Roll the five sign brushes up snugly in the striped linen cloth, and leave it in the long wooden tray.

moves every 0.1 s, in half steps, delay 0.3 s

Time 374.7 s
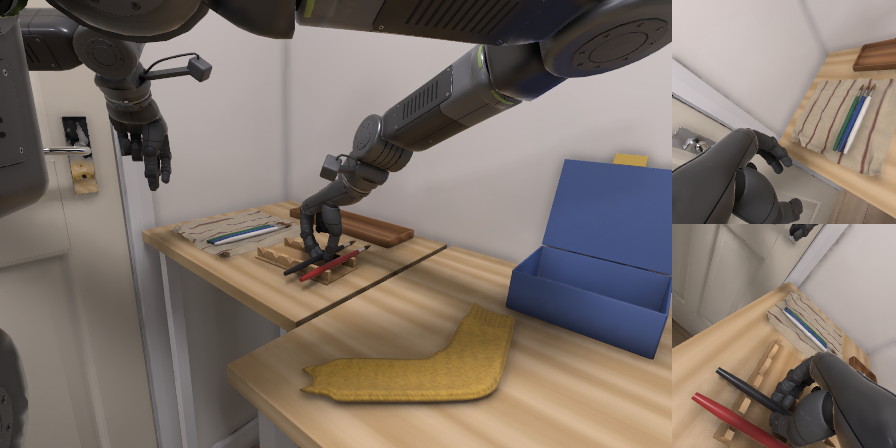C518 R495563403501600500421501561009t515532624i524556626m506557625r490540566l478539559e549478331 L426532406500600500525500403038t515480625i524427626m506427625r490459566l478461559e354486367

hold
hold
R496490500
R493482503
R482472514498500496500
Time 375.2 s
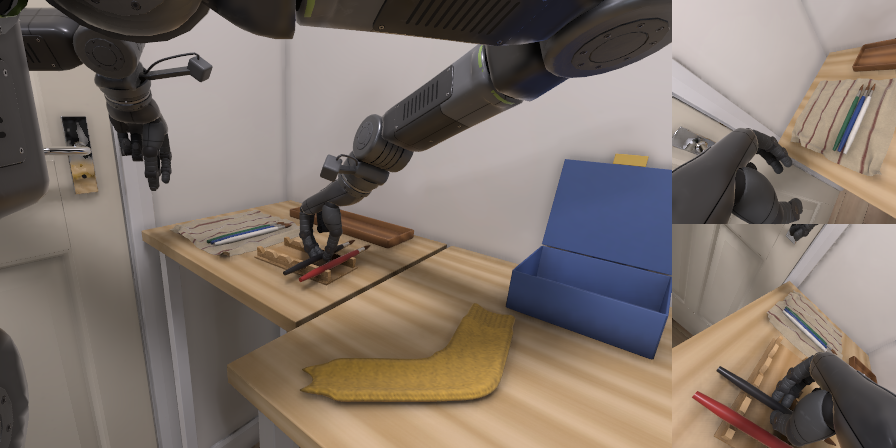C518 R495563403501600500421501561008t515534624i524557625m507557625r490541561l478540555e549478331 L426532406500600500525500403038t515480625i524427626m506427625r490459566l478461559e354486367

R467472526494502494500
R445478546490502489500
R431488561486504484500e463574581
R420494575484504480500
R415498579483506478500
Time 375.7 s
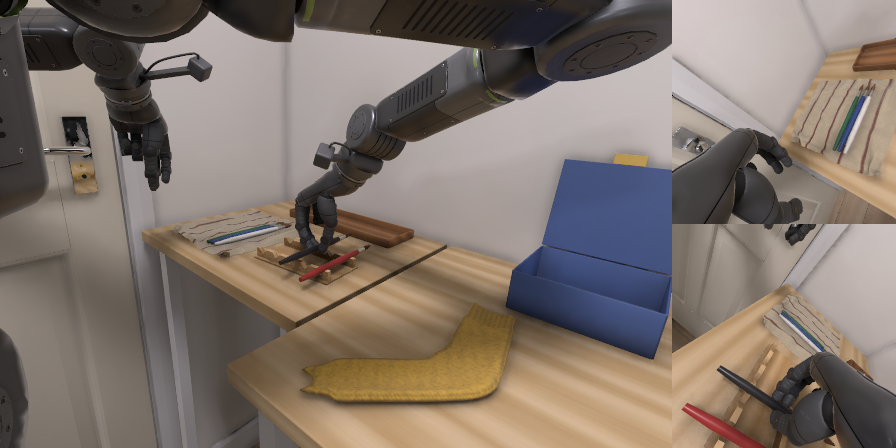C518 R492559406503600498421503562008t515534624i524557625m507557625r490541560l478540555e549480333 L426532405500600500525500403038t515480625i524427626m506427625r490459566l478461559e354486367

R412502579482506477500
R412502579482504477500
R410502578483504478500
R414502576483504478500
R417502571485504479500
